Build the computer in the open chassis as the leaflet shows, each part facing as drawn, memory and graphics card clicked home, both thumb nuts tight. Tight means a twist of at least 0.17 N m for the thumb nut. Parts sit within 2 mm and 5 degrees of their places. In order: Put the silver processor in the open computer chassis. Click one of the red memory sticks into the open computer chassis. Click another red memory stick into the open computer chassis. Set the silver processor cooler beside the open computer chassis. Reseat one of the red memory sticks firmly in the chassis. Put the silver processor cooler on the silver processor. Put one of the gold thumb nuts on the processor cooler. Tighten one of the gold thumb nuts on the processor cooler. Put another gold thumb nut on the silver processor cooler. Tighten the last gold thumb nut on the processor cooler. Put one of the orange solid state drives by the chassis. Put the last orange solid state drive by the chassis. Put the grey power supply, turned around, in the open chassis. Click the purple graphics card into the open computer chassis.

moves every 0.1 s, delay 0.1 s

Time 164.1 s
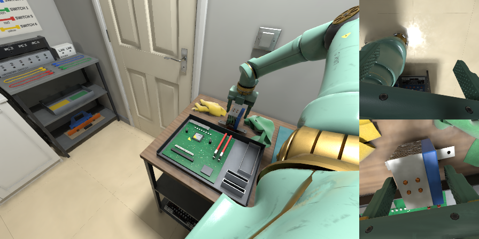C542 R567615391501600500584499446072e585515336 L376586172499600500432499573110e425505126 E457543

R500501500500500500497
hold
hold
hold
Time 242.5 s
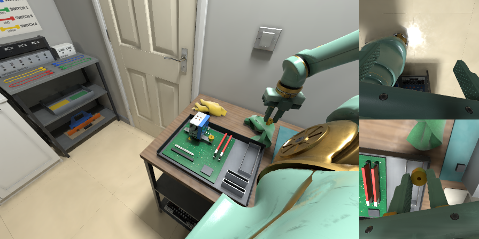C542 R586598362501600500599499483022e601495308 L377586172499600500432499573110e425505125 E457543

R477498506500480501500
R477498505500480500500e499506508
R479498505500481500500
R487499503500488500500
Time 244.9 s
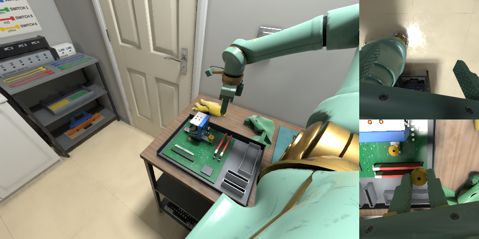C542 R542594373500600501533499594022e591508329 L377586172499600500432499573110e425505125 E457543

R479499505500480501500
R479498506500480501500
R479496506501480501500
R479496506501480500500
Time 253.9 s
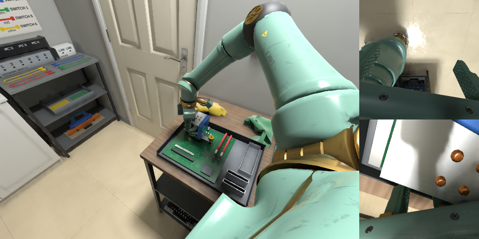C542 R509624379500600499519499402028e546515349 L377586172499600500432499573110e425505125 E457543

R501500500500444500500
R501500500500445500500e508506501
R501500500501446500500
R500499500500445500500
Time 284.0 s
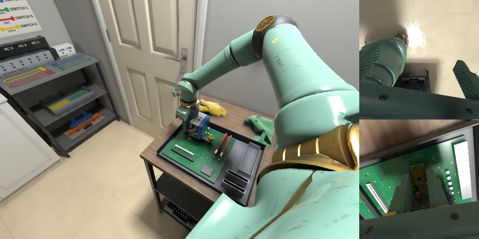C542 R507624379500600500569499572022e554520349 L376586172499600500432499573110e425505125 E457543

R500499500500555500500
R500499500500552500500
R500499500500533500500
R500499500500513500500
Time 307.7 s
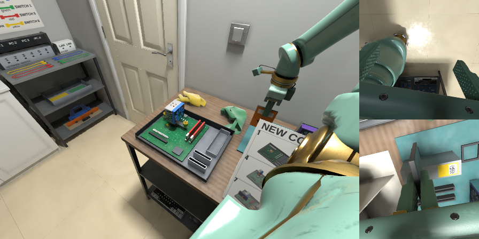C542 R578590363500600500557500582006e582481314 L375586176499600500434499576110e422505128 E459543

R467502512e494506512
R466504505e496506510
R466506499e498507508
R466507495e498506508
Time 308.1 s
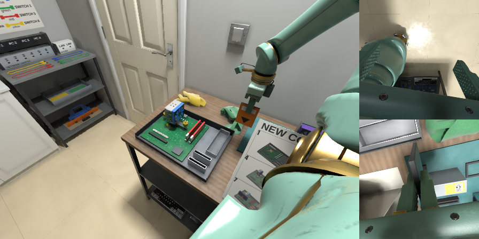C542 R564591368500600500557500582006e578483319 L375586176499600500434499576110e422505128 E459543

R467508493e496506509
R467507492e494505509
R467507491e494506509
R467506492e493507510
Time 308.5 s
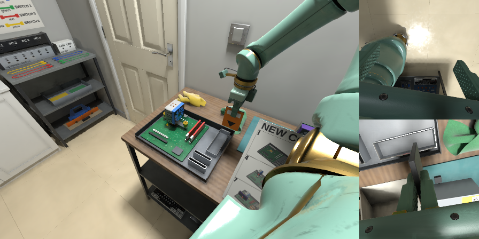C542 R550594365500600500557499582006e576485323 L375586176499600500434499576110e422505128 E459543

R468507490e494508511
R471506485e494505508
R475505479e496503505
R478503474e501504503
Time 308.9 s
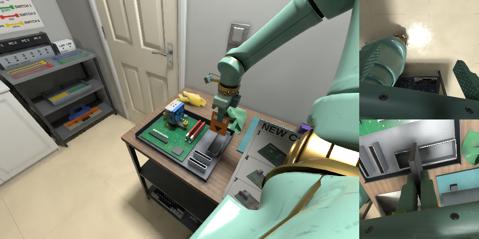C542 R537597361500600500557499582006e573488327 L375586176499600500434499576110e422505128 E459543

R480503471e503505503
R481503471e497502503
R480504472e494503505
R480503471e494504506
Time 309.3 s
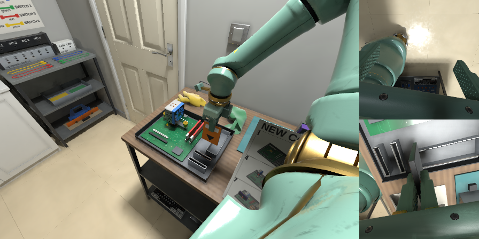C542 R528599350500600501557499582006e572489329 L375586176499600500434499576110e422505128 E459543

R480502471e496507508
R480503471e493510510
R481505473e487507510
R486509480e489510511
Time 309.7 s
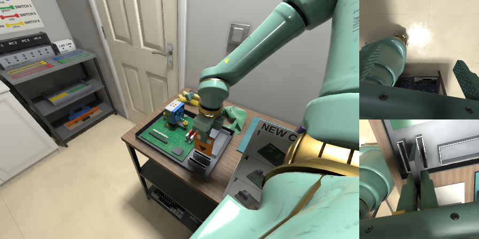C542 R519600338500600501557499582006e568492332 L375586176499600500434499576110e422505128 E459543

R492511490e497515511
R498508496e503514508
Re502504502
hold
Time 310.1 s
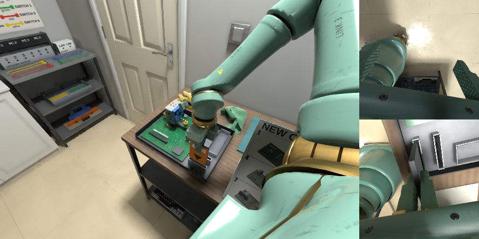C542 R515604332500600501557500582006e566496336 L375586176499600500434499576110e422505128 E459543

R500500500
hold
R501503501
R501505501
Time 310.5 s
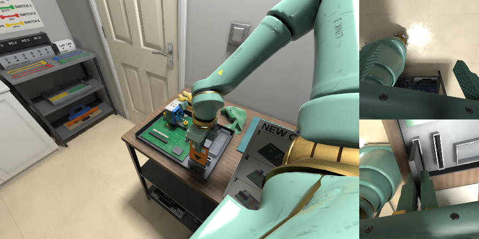C542 R515604332500600501557500582006e566496336 L375586176499600500434499576110e422505128 E459543

R501507500
R500507500
R501507500
R501506500
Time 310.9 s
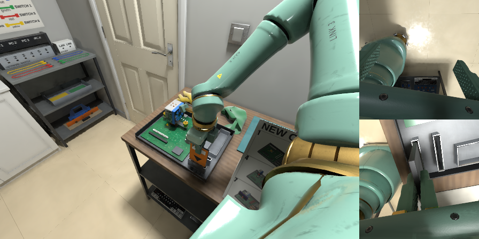C542 R515607333500600501557500582006e565498337 L375586176499600500434499576110e422505128 E459543

hold
R500501500
hold
hold
hold
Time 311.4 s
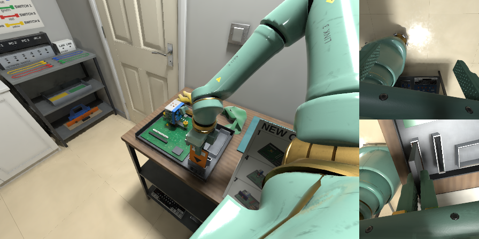C542 R516609333500600501557500582006e564499338 L375586176499600500434499576110e422505128 E459543

hold
hold
R501499499
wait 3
R500503500
R500507499
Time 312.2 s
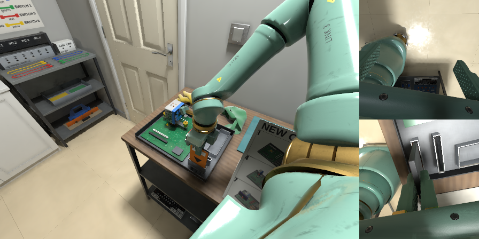C542 R516609333500600501557500582006e564499338 L375586176499600500434499576110e422505128 E459543

R500508499
R499508500
R500508500
R500508500
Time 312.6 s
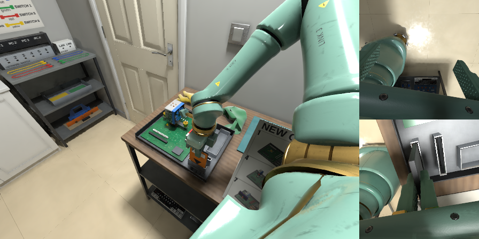C542 R515612332500600501557499582006e562501340 L375586176499600500434499576110e422505128 E459543

R500508500
R500508500
R500508500
R500507500
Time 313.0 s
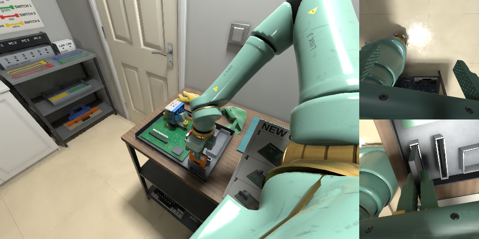C542 R515616332500600500557500582006e561504342 L375586176499600500434499576110e422505128 E459543

R501504500
hold
hold
hold
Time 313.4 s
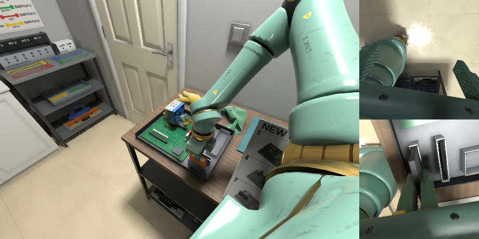C542 R516618333500600500557500582006e560505342 L375586176499600500434499576110e422505128 E459543

R500502500
R500504499
R500504499
R500504500
hold
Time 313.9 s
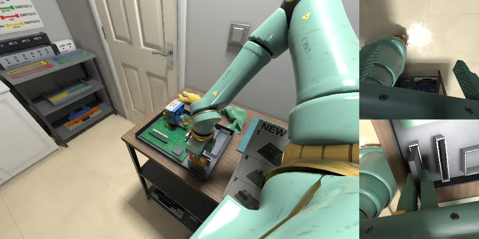C542 R515618333500600501557499582006e560506343 L375586176499600500434499576110e422505128 E459543

hold
R500502500
R500501500499500500514
R500500500500500500513
R500500500500500500500
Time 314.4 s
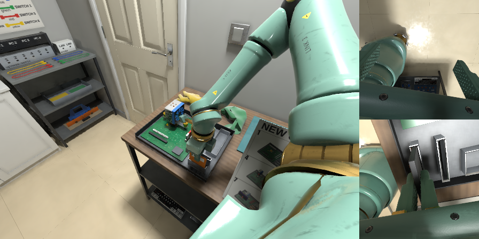C542 R515618332500600501557499582019e560506343 L375586176499600500434499576110e422505128 E459543

hold
hold
hold
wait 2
R500490500
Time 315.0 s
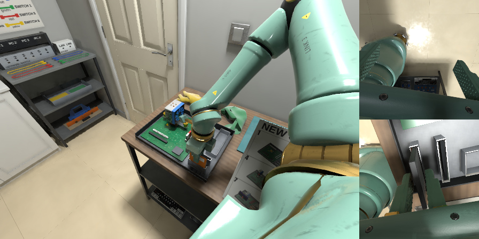C542 R515618332500600501557499582019e560506343 L375586176499600500434499576110e422505128 E459543

R501479500
R504468504
R508464509
R515473520
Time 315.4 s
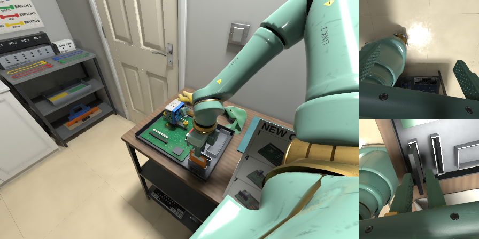C542 R516608334500600501557500582019e564500339 L375586176499600500434499576110e422505128 E459543

R521485530500500500503
R526495536
R528499538
R529499538500500499500
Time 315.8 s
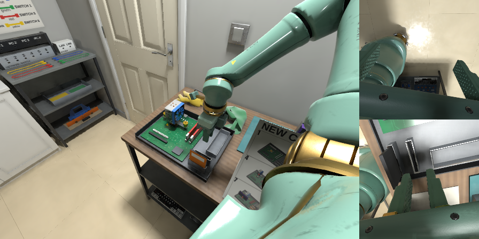C542 R525602346499600501557500582022e576497332 L375586176499600500434499576110e422505128 E459543

R530498538
R532499534
R536500529
R540500522
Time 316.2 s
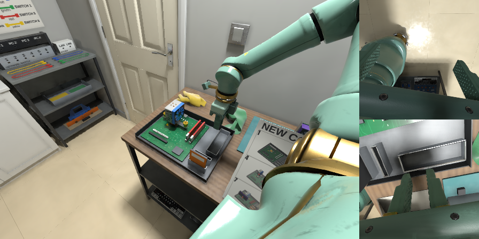C542 R538602360499600500557500582022e584499329 L375586176499600500434499576110e422505128 E459543

R542500518
R544500515
R545501515
R544500515
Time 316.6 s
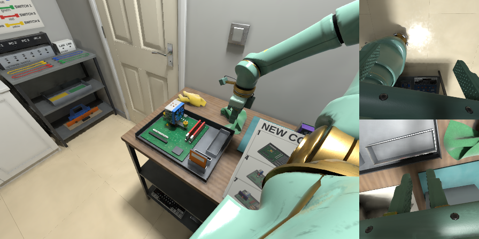C542 R555602368499600501557500582022e591500324 L375586176499600500434499576110e422505128 E459543

R545499513
R544498502
R543499491
R540499481
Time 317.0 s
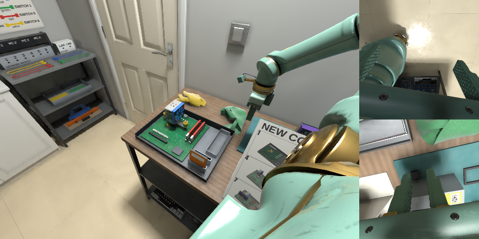C542 R574602370499600501557500582022e596500319 L375586176499600500434499576110e422505128 E459543

R538500476
R537500473
R537499473
R537499474
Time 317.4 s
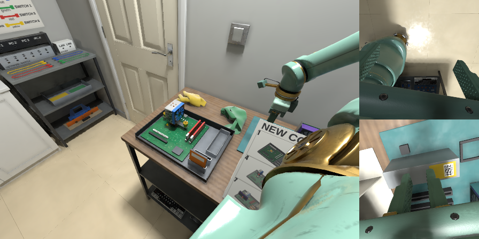C542 R590602361499600501557499582022e600496311 L375586176499600500434499576110e422505128 E459543

R537500474
R537500474
R538499475
R537499475
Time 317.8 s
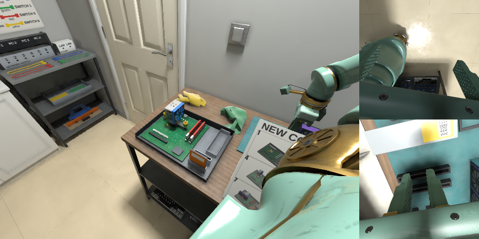C542 R605602350499600501557500582022e604493301 L375586176499600500434499576110e422505128 E459543

R536501474
R536501473
R536500473
R536500472
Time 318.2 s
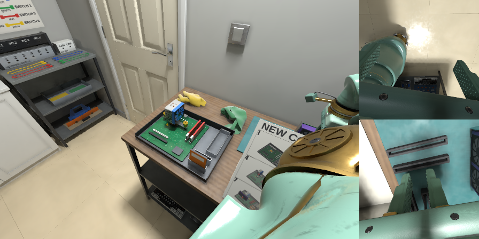C542 R620602339499600501557499582022e608494291 L375586176499600500434499576110e422505128 E459543

R536501471
R534501470
R535501470
R534503471
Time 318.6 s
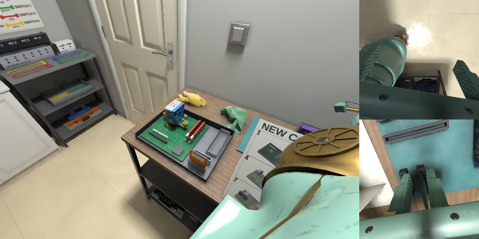C542 R635603326499600501557500582022e611495282 L375586176499600500434499576110e422505128 E459543

R533507472
R526519480
R518530488
R508532495
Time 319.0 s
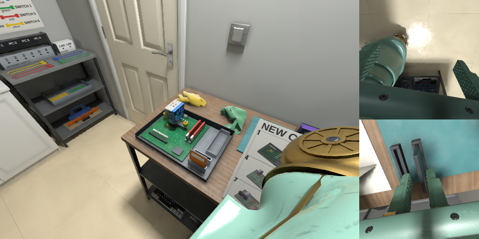C542 R647608317499600501557500582022e615501275 L375586176499600500434499576110e422505128 E459543

R503526498
R501513500
R500504500
hold
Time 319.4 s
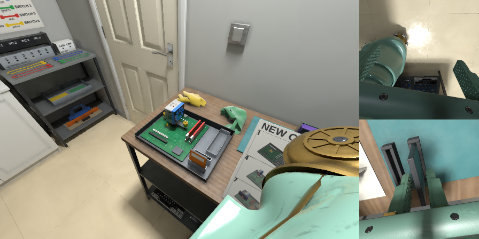C542 R649617316500600501557500582022e618508277 L375586176499600500434499576110e422505128 E459543

hold
R499500500500500500495
R498500500500500500478
R498500500
hold
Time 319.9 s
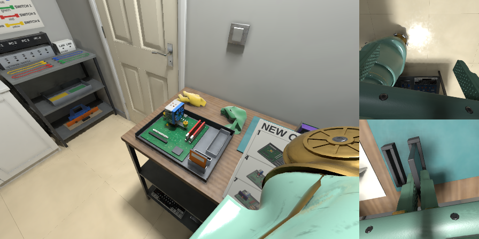C542 R648617315500600501557500582006e618508277 L375586176499600500434499576110e422505128 E459543

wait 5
R499500501
hold
hold
R499493500
R498485500
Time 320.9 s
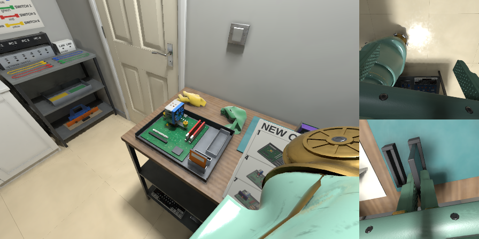C542 R648617316500600500557500582006e617508278 L375586176499600500434499576110e422505128 E459543

R498474500
R496469501
R490469507
R483473513
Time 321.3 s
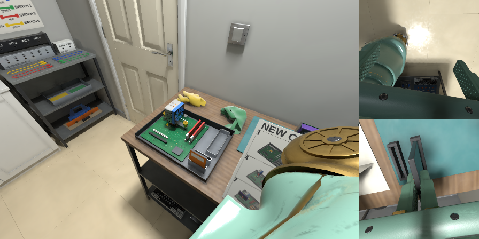C542 R647608316500600501557499582006e615502276 L375586176499600500434499576110e422505128 E459543

R478479517e490483503
R475482519e491485505
R473484519
R473485520
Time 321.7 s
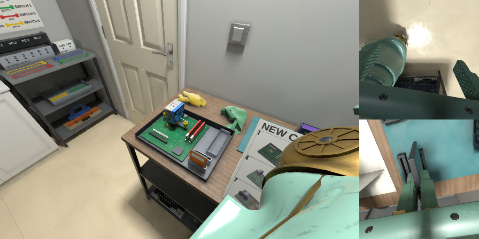C542 R639598322500600501557499582006e611494277 L375586176499600500434499576110e422505128 E459543

R474485520
R474486519
R473488519
R472491519
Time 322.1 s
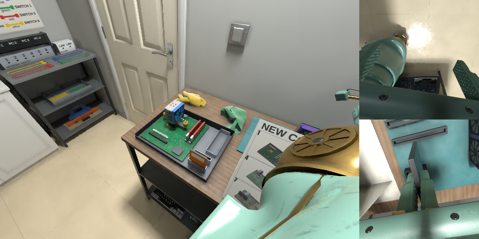C542 R628592331500600500557500582006e606488281 L375586176499600500434499576110e422505128 E459543

R471495520
R471498520
R472499520
R471500520
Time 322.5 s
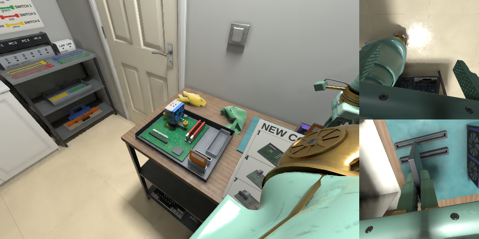C542 R616590339500600501557499582006e602485287 L375586176499600500434499576110e422505128 E459543

R470499520
R470499519
R470499519
R470500520
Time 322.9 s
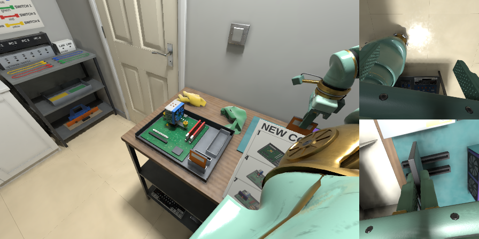C542 R603590347500600500557500582006e599484294 L375586176499600500434499576110e422505128 E459543

R470500520
R470501519
R471500518
R470500517
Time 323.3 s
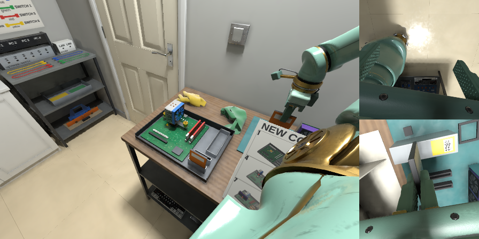C542 R591590355500600500557500582006e595484303 L375586176499600500434499576110e422505128 E459543

R469500518
R469500518
R469500518
R468500516
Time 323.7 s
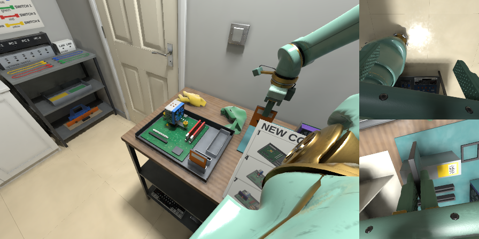C542 R576590364500600500557500582006e590486312 L375586176499600500434499576110e422505128 E459543

R467502510
R465504503
R465506497
R466508495
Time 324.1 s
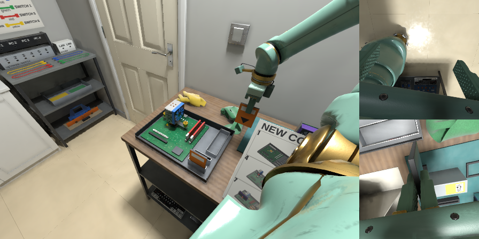C542 R564591367500600500557500582006e585487318 L375586176499600500434499576110e422505128 E459543

R467509493
R466509493
R466508492
R466508491
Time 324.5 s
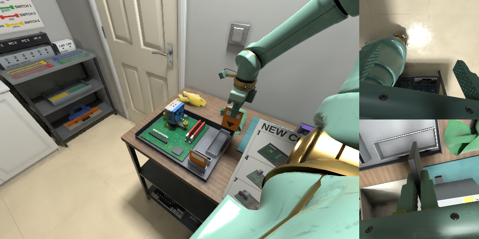C542 R550595365500600501557499582006e578487323 L375586176499600500434499576110e422505128 E459543

R469507489e489505510
R471506485e492507509
R474505479e497505506
R477505474e500505505
